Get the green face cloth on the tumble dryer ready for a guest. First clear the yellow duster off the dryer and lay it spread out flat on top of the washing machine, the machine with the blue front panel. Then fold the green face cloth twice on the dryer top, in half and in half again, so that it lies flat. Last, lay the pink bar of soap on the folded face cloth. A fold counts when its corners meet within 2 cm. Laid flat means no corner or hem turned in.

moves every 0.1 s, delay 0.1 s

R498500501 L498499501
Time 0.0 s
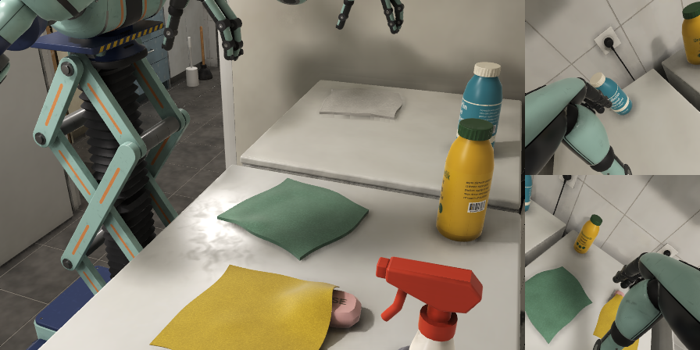C528 R476553455500600500592500462096t515488623i521606624m504606625r487607622e391554440 L554565545500600500407500538096t515512623i521394624m504394625r487393622e514555628

R502505501500501500500t500503501i500497501m500496500r500496500 L496501500500501500500t500497501i500503501m500504500r500504500
R508513501500502500500t500507501i500493501m500493500r500493500 L492503498500502500500t500493501i500507501m500507500r500507500
R516523501501503500500t500510501i500490501m500490500r500490500 L489506497500503500500t500490501i500510501m500510500r500510500
R524533502501504501500t500511500i500489500m500489500r500490500 L488507496500504500500t500489500i500511500m500511500r500511500
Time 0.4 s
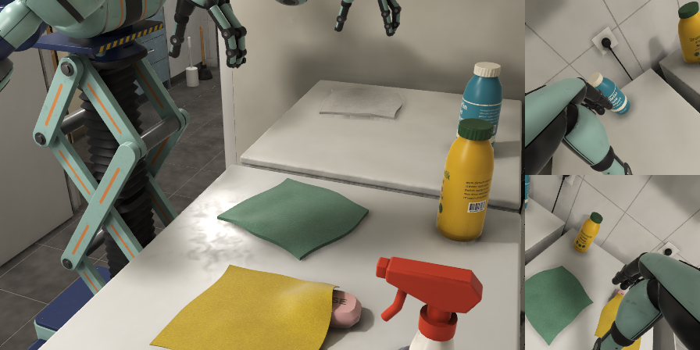C528 R479557455499600500592501460093t515493624i521600626m504601625r488601622e392555440 L553567545500600500408500539093t515507624i521400626m504399625r488398622e514555628

R528540502501505501500t500511500i500490500m500489500r500489500 L485510495500505500500t500489500i500510500m500511500r500511500
R529542502500505500500t500511500i500490500m500489500r500489500 L482512493500506500500t500489500i500510500m500511500r500511500
R530543502500505500500t500511500i500490500m500489500r500489500 L478513492500507500500t500489500i500510500m500511500r500511500
R530542502501505501500t500511500i500489500m500489500r500489500 L477514492500508501500t500489500i500511500m500511500r500511500
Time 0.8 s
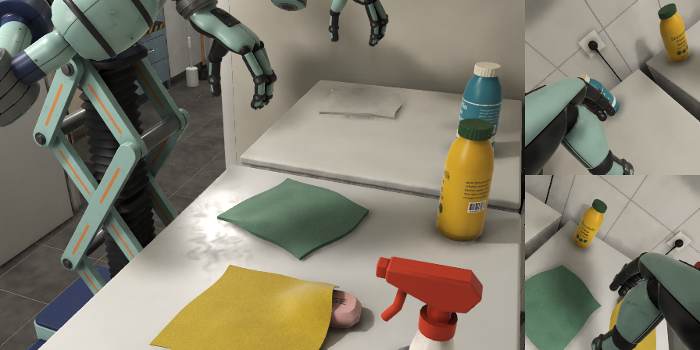C528 R492575456498600501588503453066t515506624i521587626m504588625r488588622e399563443 L547571542501600500412501547066t515494624i521413626m504412625r488412622e513559628

R530542503501505501500t500511500i500489500m500489500r500489500 L477514492500508501500t500489500i500511500m500511500r500511500
R530543503500505500500t500510500i500489500m500489500r500489500 L478514492500507500500t500490500i500511500m500511500r500511500
R530542502500506500500t500508500i500495500m500495500r500495500 L478515492500507500500t500492500i500505500m500505500r500505500
R530543502501506500500t500502500i500496500m500496500r500496500 L477515491500508501500t500498500i500504500m500504500r500504500
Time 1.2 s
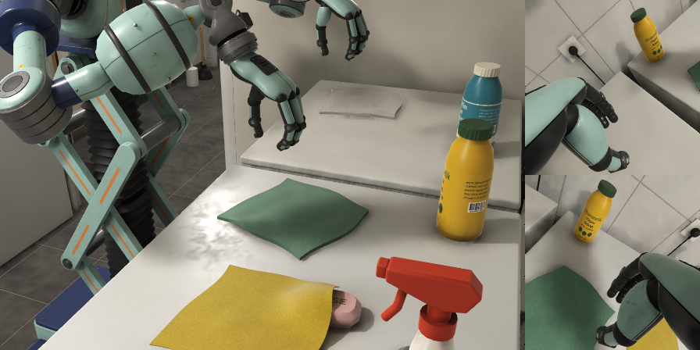C528 R505594457496600502584505447040t515519624i521574626m504574625r488574622e408572448 L538578538501600500417500556040t515481624i521426626m504426625r488426622e512563628

R529540502501505500500t500502500 L477515491500508501500t500498500
R528539502500505500500t500505499i500495499m500497499 L477514492500508500500t500495499i500505499m500503499
R524534502500505500500t500501500i500499500m500499500 L477514492500507500500t500499500i500501500m500501500
R517526502500504500500 L478513492499507500500
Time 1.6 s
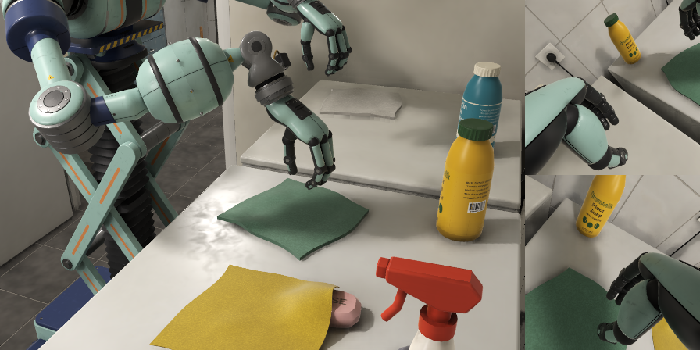C528 R518612457494600504580507440032t515523624i521570625m504571625r488572622e418579455 L528585534500600500425500566032t515477624i521430625m504429625r488428622e511568627

R511521501e518504512 L478514493500507500500
R506520501500501500500i500501500 L478514493500507500500i500499500
R503520500 L481511493500506500500
R501521501 L485509495500505501500
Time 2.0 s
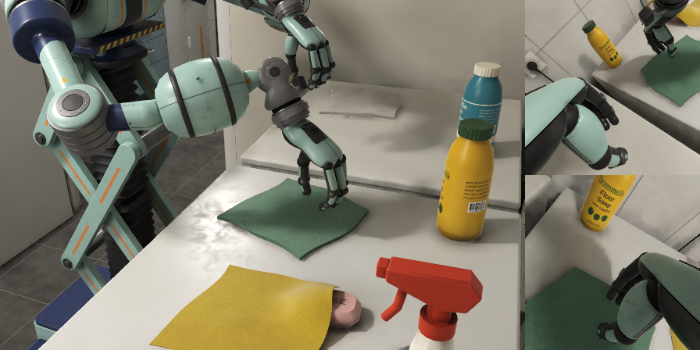C528 R523622458494600505578508438034t515522624i521571625m504571625r488572622e423582459 L520591530500600500432500573034t515478624i521429625m504429625r488428622e510573626

R500520501 L488507496500504501500
R499519501 L490506497500504500500
R498513501 L492504498
R498506501
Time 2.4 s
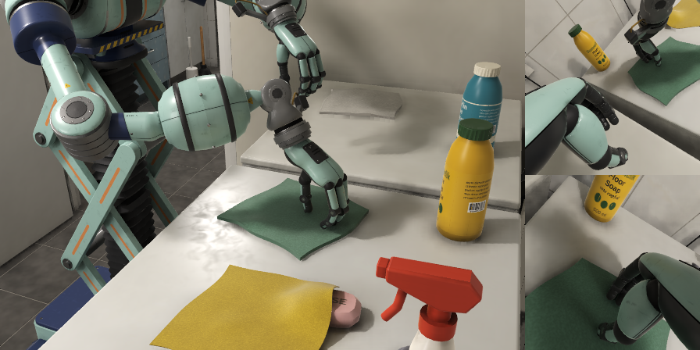C528 R524630457495600504578507438033t515522624i521570625m504570625r488572622e423586461 L516594528500600500436500577034t515478624i521429625m504429625r488428622e509575625

hold
hold
R499505501i500502501m500502501
R506504500501497501500
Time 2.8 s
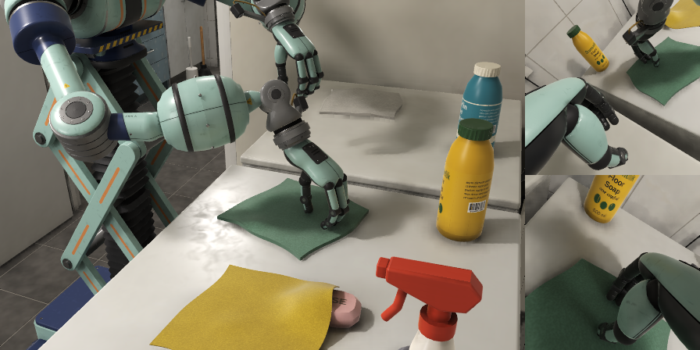C528 R524630457495600504578506438033t515522624i521570625m504570624r488572622e422586461 L515594528500600500436500577034t515478624i521429625m504429625r488428622e508576625

R515503499501494501500
R524503498500492501500i501504501m500504502
R531503498500490501500i501505501
R533503500501489501500m500504502
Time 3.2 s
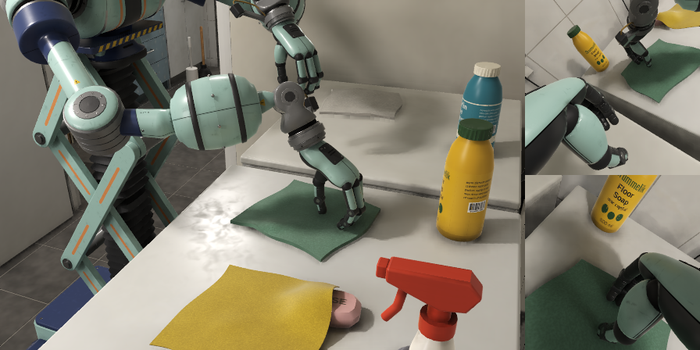C528 R532630456495600503583506445033t515522624i521569625m504570625r488572622e428584463 L515594528500600500436500577034t515478624i521429625m504429625r488428622e508576625

R533503502501489501500m500504502
R532503503500488500500i501505500
R530503504500489500500m500505501
R524503505501491500500m500505501
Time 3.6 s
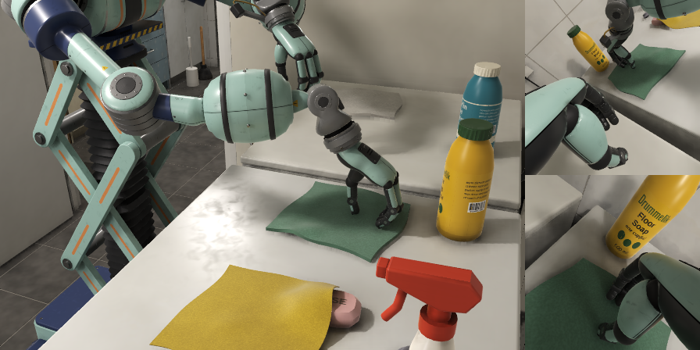C528 R547630457494600503591507460034t515522624i521571625m504570625r488572622e441579471 L515594528500600500436500577034t515478624i521429625m504429625r488428622e508575625

R516501506501493501500i500504501
R505493505500496501500
R496483503
R488471498500500499500i500501500m500502501
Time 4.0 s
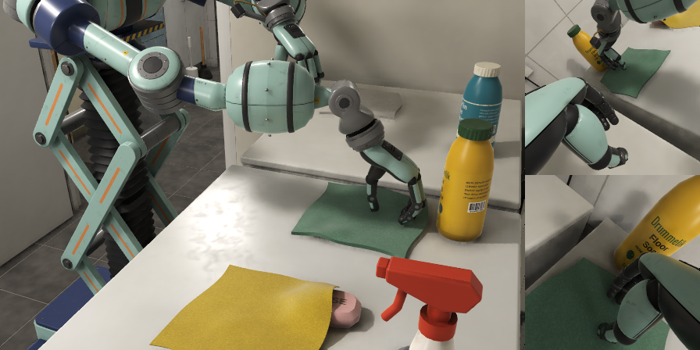C528 R554628458492600502594508468038t515522624i521575626m504574626r488572622e451573479 L515594528500600500436500577034t515478624i521429625m504429625r488428622e508575625

R481466493i500497500m500498500
R470476484i500496499m500497499
R463489477m500497499e479501478
R458498472500501500500m500498499e475503478 Le501498499
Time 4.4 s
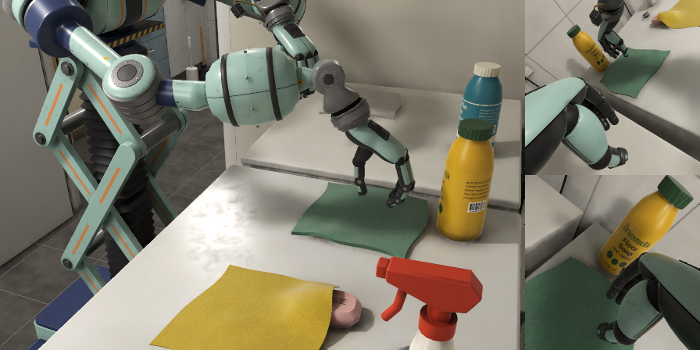C528 R546618453494600502594507467036t515522624i521572625m504573626r488572622e444573470 L515594528500600500436500577034t515478624i521429625m504429625r488428622e508575625

R456499469t500501500e473505480
R456499470e473504483
R456500471e474501484
R456499471
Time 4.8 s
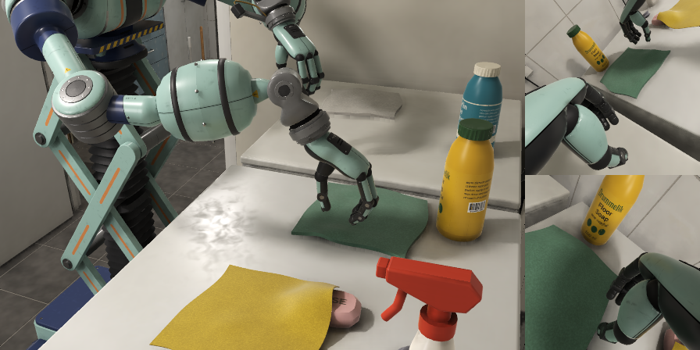C528 R528618440494600502594506467034t515522624i521571625m504572625r488572622e427576458 L515594528500600500436500577034t515478624i521429625m504429625r488428622e509575625

R456499471501501500500
R456499471
R457499471
R458499472500501501500
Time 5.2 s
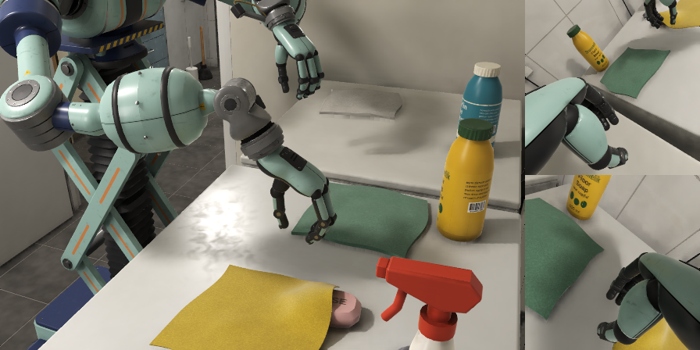C528 R510617427494600502594506466034t515522624i521571625m504572625r488572622e409575449 L515594528500600500436500577034t515478624i521429625m504429625r488428622e509575625

R461500474
R468502479
R475504484
R483510490
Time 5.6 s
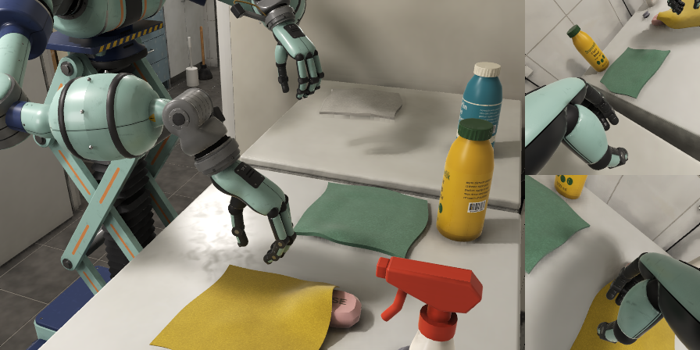C528 R495618416493600502594507465034t515522624i521571625m504572625r488572622e396573445 L515594528500600500436500577034t515478624i521429625m504429625r488428622e509575625

R489516494
R494520498
R497520500
R498519501
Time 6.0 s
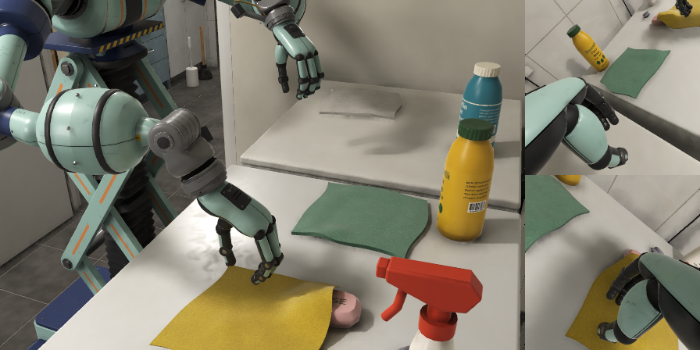C528 R492625413493600502593507465034t515522624i521571625m504572625r488572622e392574445 L515594528500600500436500577034t515478624i521429625m504429625r488428622e509575625

R499516501
R498510501
hold
Ri500502501
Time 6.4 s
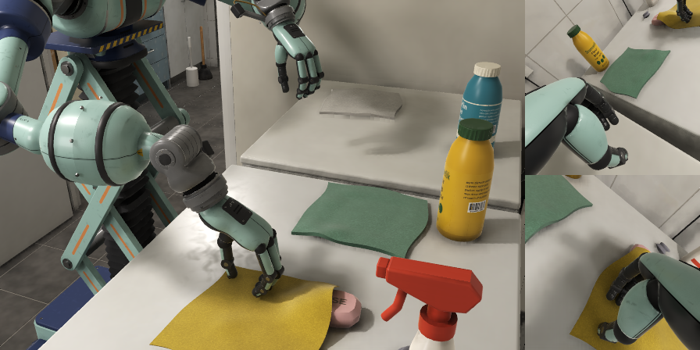C528 R492630413494600502594506465033t515522624i521570625m504571625r488572622e392576446 L515594529500600500436500577034t515478624i521429625m504429625r488428622e509575625

hold
R497505502
R493504506501497501500i500503501m500501501
R488504512501492501500
R481504518500488501500e493498499
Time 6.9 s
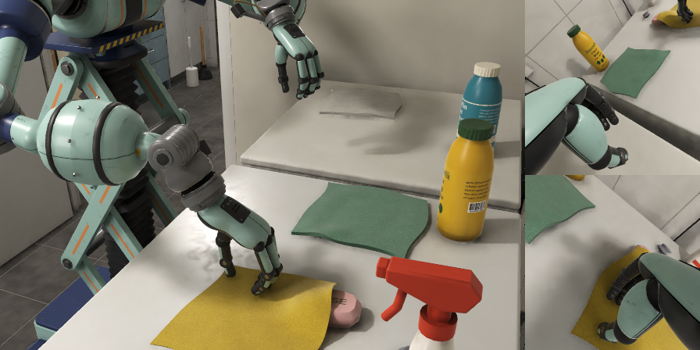C528 R491630415494600502595506468034t515523624i521571625m504571625r488572622e391576446 L515594528500600500436500577034t515478624i521429625m504429625r488428622e509575625

R475505522500484501500
R471505524501482501500i500501501
R469505526501482502500
R469505526501484502500
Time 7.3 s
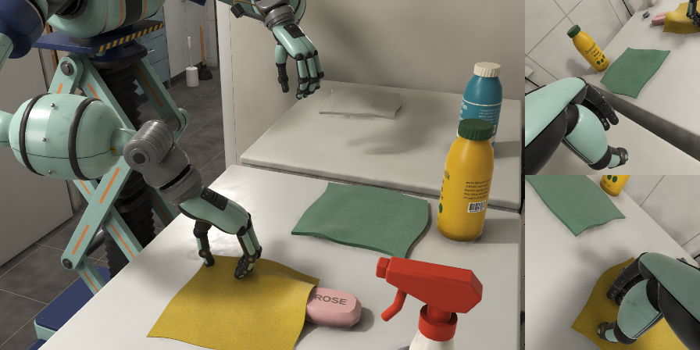C528 R482629424495600500599505491035t515523624i521573626m504572626r488572622e381572444 L515594528500600500436500577034t515478624i521429625m504429625r488428622e509575625

R470505527501485502500i500499500
R472505530501488502500
R475505532500492502500i501499500
R480505536500497501500m500499499
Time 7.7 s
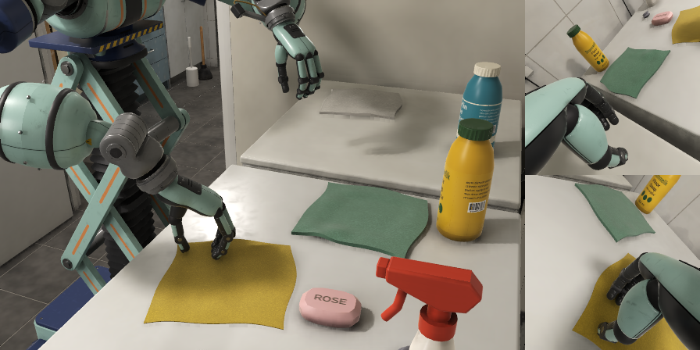C528 R471629435494600499599506510034t515523624i520571626m504572626r488572622e370565444 L515594528500600500436500577034t515478624i521429625m504429625r488428622e509575625

R486505539501501501500i501500500
R492505541501505502500
R498504541500509502500
R503504542500512502500i501503501
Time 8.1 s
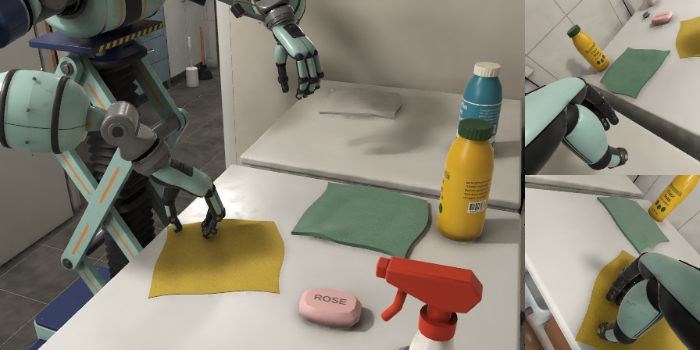C528 R467630451494600499600506507032t515523624i521569625m504571625r488572622e365560443 L515594528500600500436500577034t515478624i521429625m504429625r488428622e509575625

R508504542500513501500i501504501
R513504540500515501500i501506501m500501501
R515503537500515501500
R514503530500513501500i500507502
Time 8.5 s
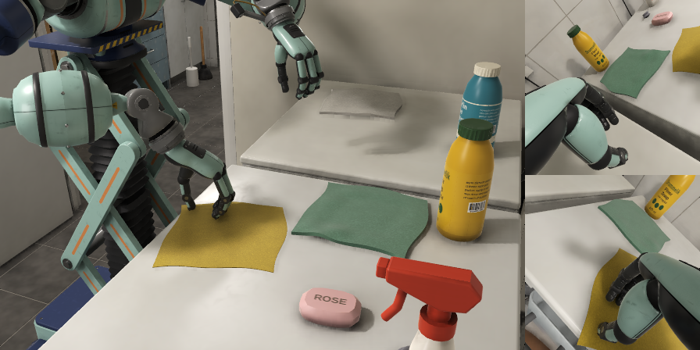C528 R472630468494600501599506487032t515523624i521568625m504571625r488572622e369570445 L515594528500600500436500577034t515478624i521429625m504429625r488428622e509575625

R510501521500509501500i500506501 L498500499
R504495512500505501500i500506501 L493503494500499500500
R499487503 L486507487500498500500
R494477494i500501500 L476511479500496500500
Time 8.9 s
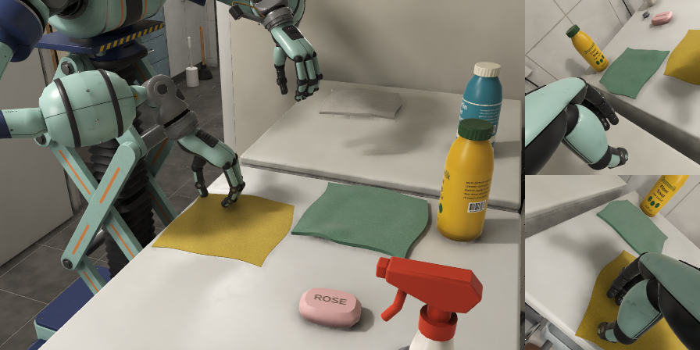C528 R476629476493600502597507476036t515523624i521575626m504571626r488572622e377580448 L514595527500600500435500576034t515478624i521429625m504429625r488428622e508575624

R489472487500500499500i500497500 L469514472500495499500
R481481477500499498500i500496500 L465517469500494499500
R473494468 L464518467500494500500
R470501464500499498500 L464518467500494500500e483507462
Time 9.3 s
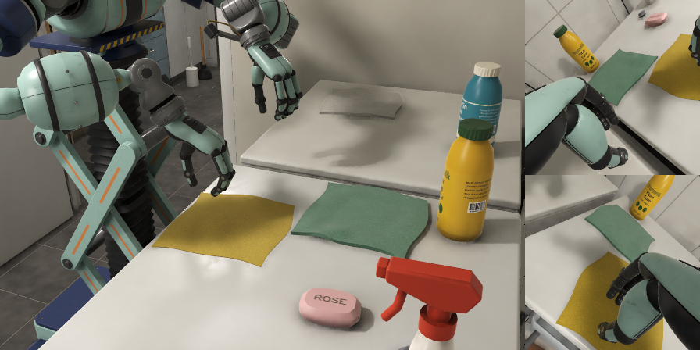C528 R471620468495600501597506477034t515523624i521572626m504571626r488572622e371571445 L502602514500600500429500571034t515478624i521429625m504429625r488428622e504579610

R470502464499499498500 L465517468500494499500
R470502465499499498500 L465517468499494499500e481500463
R473501468 L466518468499493499500e485488464
R479501475500500498500 L467518468500493499500e487477463
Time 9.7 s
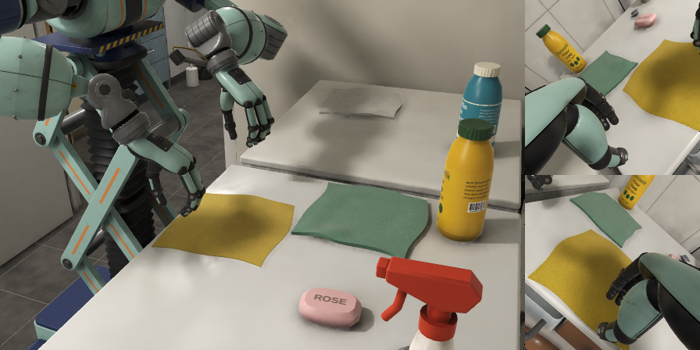C528 R459621453497600501598503479034t515523624i521571626m504571626r488572622e358547444 L487610500500600500423500564034t515478624i521429625m504429625r488428622e496581593

R484501483 L466518467500494500500e482480462
R491500492499500499500 L468516469499494500500e474494466
L469515471499494500500e469504470
L476511479499496500500e474504477
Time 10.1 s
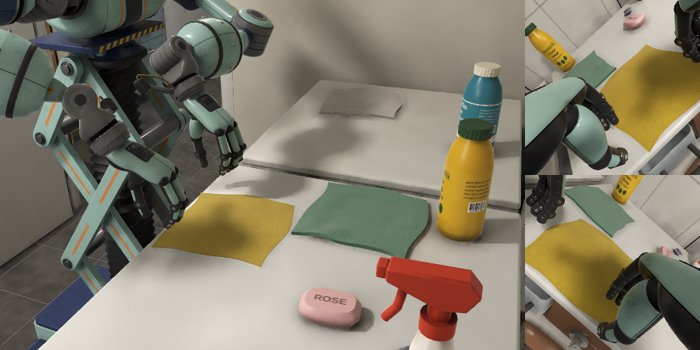C528 R454621446498600500598502479034t515523624i521571626m504571626r488572622e356534445 L473618485501600500417501556034t515478624i521429625m504429625r488428622e488575577

L482508486499497500500
L492503493
L496501498
hold
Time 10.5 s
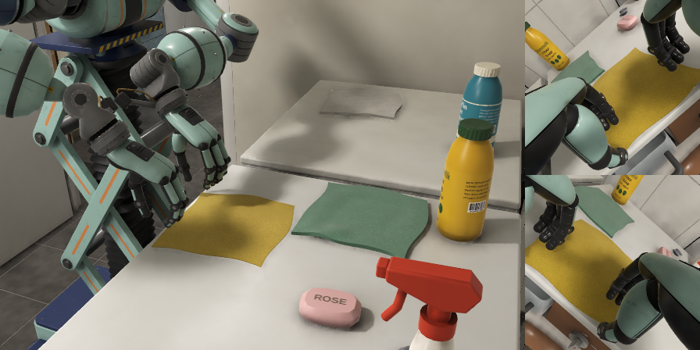C528 R454621447499600500598502479034t515523624i521571626m504571626r488572622e356535445 L468621479501600499415501553034t515478624i521429625m504429625r488428622e479576569

hold
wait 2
R496500501
L498499502
R496499501
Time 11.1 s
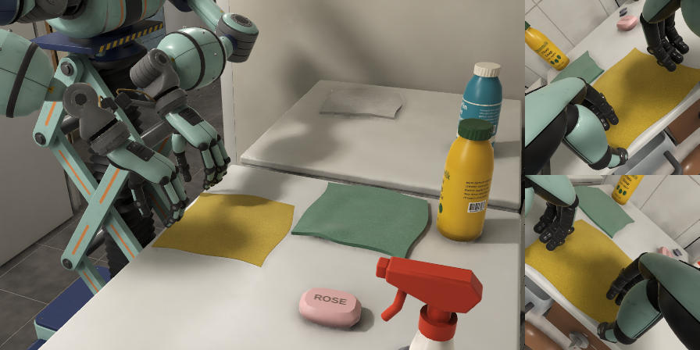C528 R454621447498600500598502479034t515523624i521571626m504571626r488572622e356534445 L467621479501600499415501553034t515478624i521429625m504429625r488428622e479576569

hold
hold
hold
R500506500500500501500 L500505500501500501500
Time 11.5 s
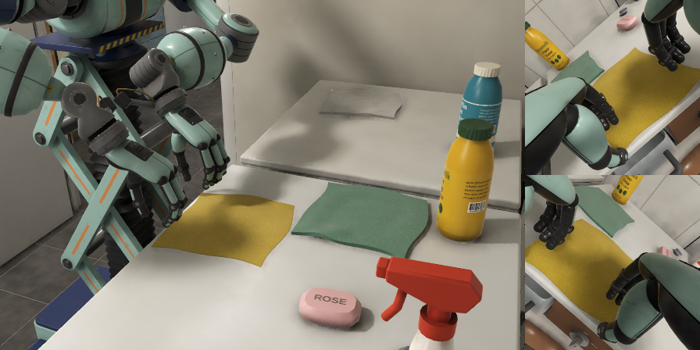C528 R454621447498600500598502479034t515523624i521571626m504571626r488572622e355534445 L467621479501600499415501553034t515478624i521429625m504429625r488428622e479576569

R501512499 L501511500502500502500
R501515498501499502500 L502515499502500502500
R501516498501499503500 L502515499501499502500
R502515499500500503500 L502514499501499502500
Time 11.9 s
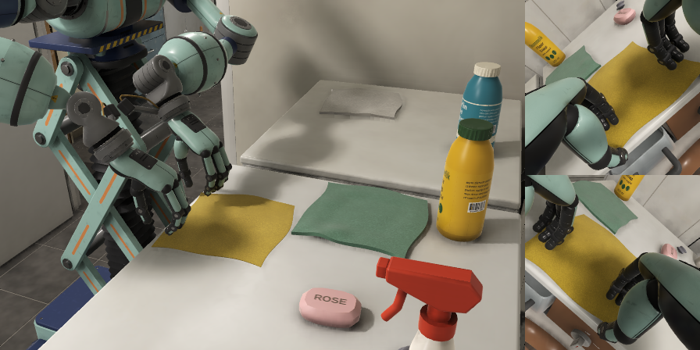C528 R455625446496600501598504480034t515523624i521571626m504571626r488572622e356539444 L468625479498600501415498553034t515478624i521429625m504429625r488428622e478578569

R501512499500500502500 L501512500501500502500
R500506499 L500508501
Ri500501500m500501500
Ri500502500 Li500498501m500498501
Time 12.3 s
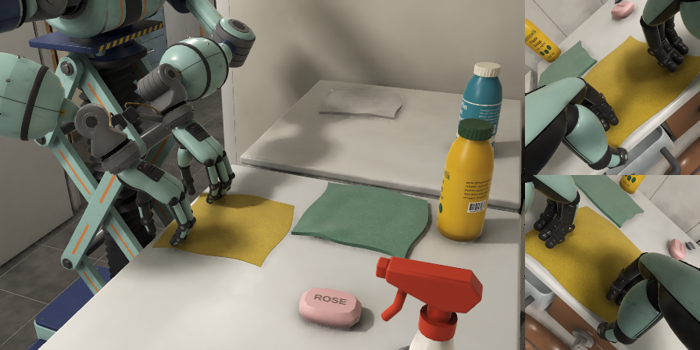C528 R456629446494600502598507480033t515523624i521570625m504570625r488572622e358547444 L469628479496600501415496553033t515478624i521430625m504430625r488428622e477579569

hold
Ri500503500 L499507502i501497501
R495504500m500503501 L497505503500500499500m500497501
R493504500499501499500i500504501 L495504503499500496500i501496501
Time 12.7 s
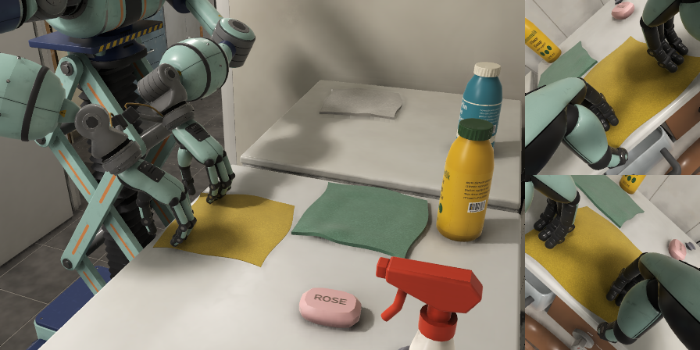C528 R456630446494600502598506480032t515523624i521569625m504570625r488572622e358547444 L469628479497600501415497553033t515478624i521430625m504430625r488428622e477579570

R490505501498501494500 L493505504497500493500m499497501
R487506502497501490500m500502501 L491505504495500491500
R486507503497501489500 L491506504495501491500i500499501e497512505
R487508503498501490500 L492506504495501492500m500501501e495516506
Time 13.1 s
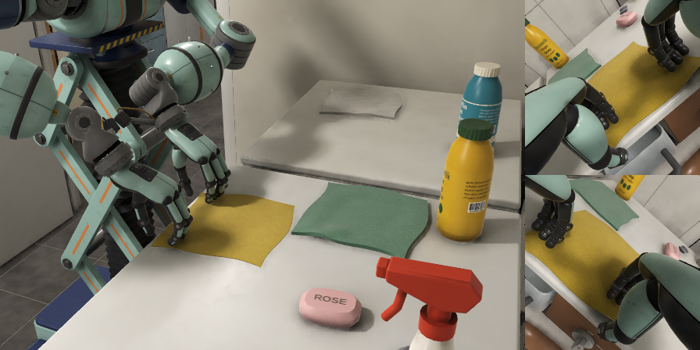C528 R455630446503600499598497480035t515523624i521573626m504573625r488572622e357540444 L467629479507600495415509552037t515478624i521427626m504426625r488428622e477581570

R488508503498501491500i500499500 L493506504496500493500i500501500e495515506
R488508503498501492500i500498500m500499501 L493506503496500493500i500503500m500503500e495512505
R488508503498501491500i500497500m500498501 L494506502496501493500m500504500e495512505
R488508503498501491500m500497501 L494506503497501494500i500503500m500505500e495512505
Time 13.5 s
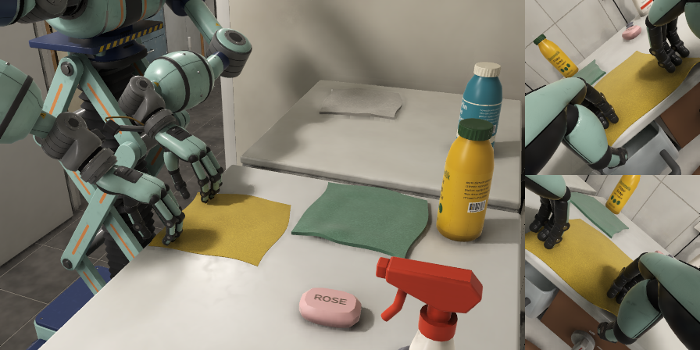C528 R452631446517598495596482480037t515523624i521574626m504575625r488572622e354537445 L465630480519597487417523551038t515478624i521426626m504425626r488428622e474586572

R488507503499500492500i500497499m500495500 L494506503496500494500i500503499e494513505
R489507503499500491500 L493507503495500493500m501505500e493514506
R490508502498500489500m500494499 L493507503495500492500m501505499e493514507
R490508503498500488500 L493507504495501491500e492515507
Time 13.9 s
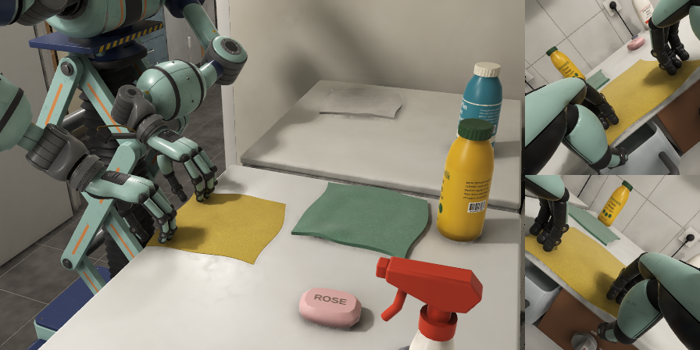C528 R450632447531595492592468480035t515523624i521571625m504574626r488572622e352538446 L463631481530593480421536550036t515478624i521429626m504426626r488428622e471591574

R489508503498500487500i500501500m500494499 L492508504495501491500m500506499e490517508
R489507503499500488500 L493508503495500491500e490516508
R491506503499500491500 L494507503496500493500m500506499e492513507
R494505502500500495500 L496506502497500496500i500502499e496508506
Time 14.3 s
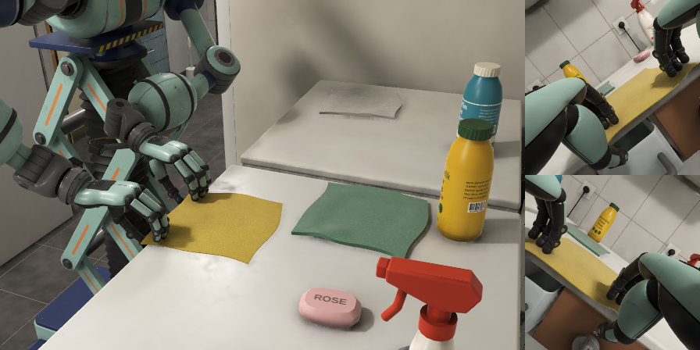C528 R448634448549586489584450482034t515523624i521571625m504573626r488572622e352541446 L461632482543586473427550546036t515478624i521428626m504426626r488428622e466598576

R496504501500500498500m500494499 Lm501507498e500504504
Lm501508498
hold
hold
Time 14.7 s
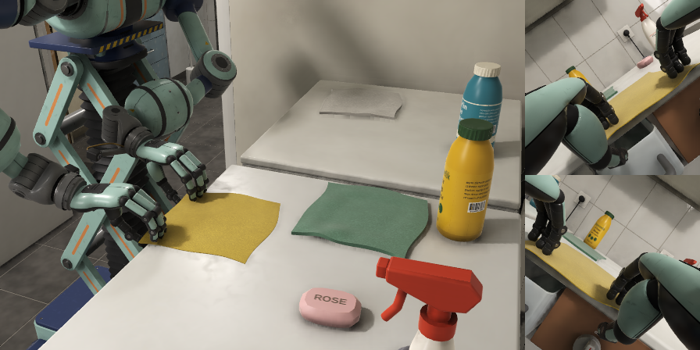C528 R447634449554583487581444482034t515523624i521571625m504572626r488572622e352543446 L461632482546583470429555544035t515478624i521429625m504427625r488428622e465600577

Rm501494498 Li500502500m500508499
Rt500503500i500498500m501497499r500497500 Lt500497500m500502500r500503500
Rt500505500i500496500m500498499r500495500 Lt500495500i500503501m500501500r500505500e500503504
Rm500499500r500495500 L499503501i500504501m499500500r500505500
Rt500504500i500496500m499500500r500495500 Lt500495500r500505500
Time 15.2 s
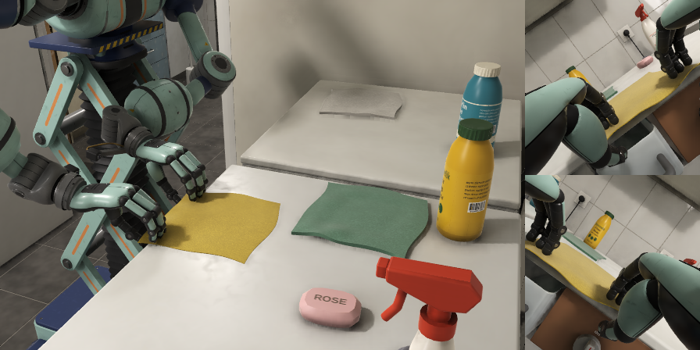C528 R447634449554583487581445482031t515526624i521571625m504572625r488568622e352543446 L461632482546583470429555544032t515475624i521429626m504427625r488432622e464600577

Rt500504500i500495500m500500501r500495500 Lt500496500i500501500m500501500r500505500
Rt500504500i500499500m500499500r500495500 Lt500496500i500501499r500505500
Rt500504500m501500500r500494500 Lt500496500r500506500
Rt500504500r500493499 Lt500496500r500501500
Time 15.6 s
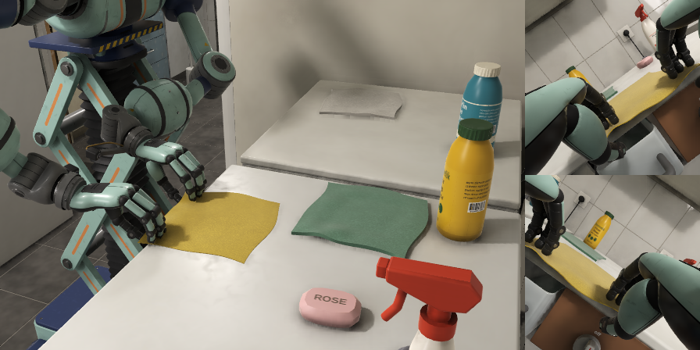C528 R447634449554583487581444482026t515530624i521570626m504572626r487565622e352543446 L460632482546584470429555544027t515470624i521428626m504427626r487434622e464601577

Rt500504500r500498499 Lt500496500r500501499
Rt500504500 Lt500496500
Rt500504500 Lt500496500
Rt500504500 Lt500496500r500501500
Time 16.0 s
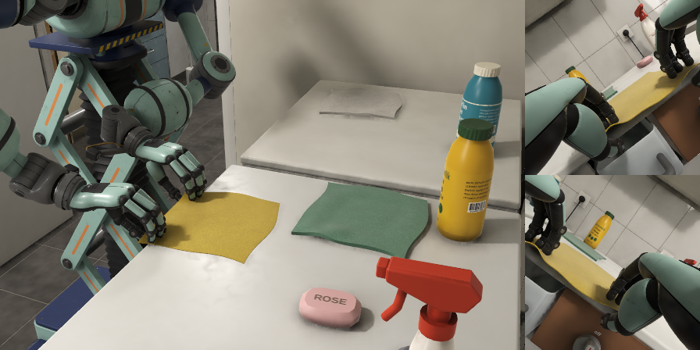C528 R447634449554583487581444483021t515535624i521570625m505572625r487566622e352543446 L460632482546584470429555545023t516465624i521429625m504427625r487434622e464601577

Rt499504500r500499500 Lt499496500
Rt499504500 Lt499496500
Rt500504500 Lt500496500r500501500
Rt500504500 Lt500496500
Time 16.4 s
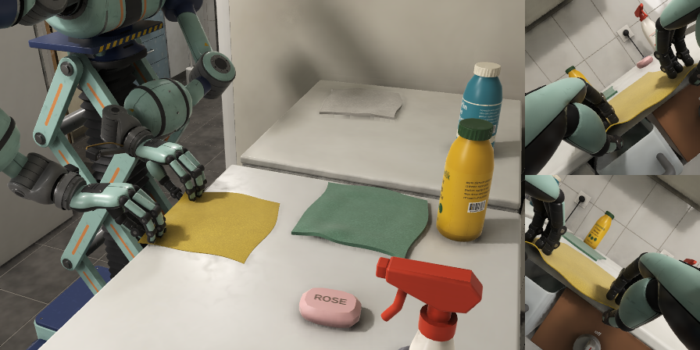C528 R447634449554583487581445483017t515540625i521571625m505572625r487566622e352543446 L460632482546584470429555545018t515461625i521429625m504427625r487434622e464601577

Rt500505500 Lt500495500
Rt500505500 Lt500495500
Lt500496500
Rt500503500 Lt500497500
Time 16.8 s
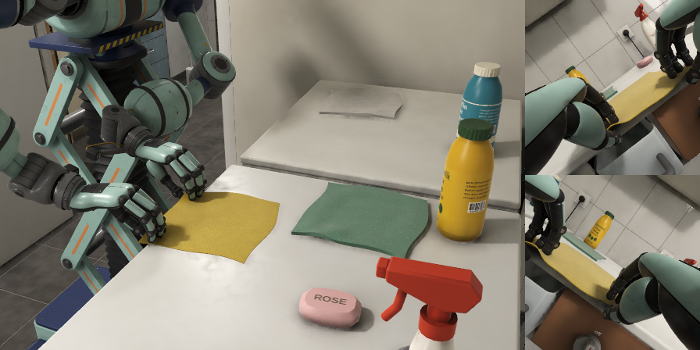C528 R447634449554583487581445482012t515545625i521571626m505572625r487566622e352543446 L460632482546584470429555545013t515456625i521428625m504427625r487434622e464601577

Rt500503498i500496499m500498499 Lt500500499i500502500m500501500r500500499
Rt501511496i500490499m500494499r500497499 Lt501493497i500507499m500505499r500502499
Rt502516493i500487497m500492498r501496499 Lt500499500i500502500m500503500r500503500
Lt500501501i500505500m500505500r500504500
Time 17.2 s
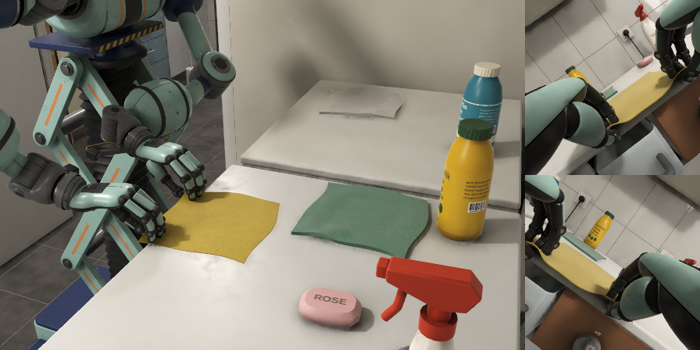C528 R447634449554583487581444482003t515552622i521569625m505570625r487565622e352543446 L460632482546584470429555544008t516451623i521429625m504428625r487434621e464601577

Rt501508497i500490498m500495499 L500504500501500500500t499502501i499500500m500505500r500504500
Rt501503499i499493499m500497500r500499500 Lr500505500
Rt500502499i499494499 Lt500496498i500503499m500502499r501500500
Rt500501500i500495499 Lt501490497i500507499m500503499r500501499
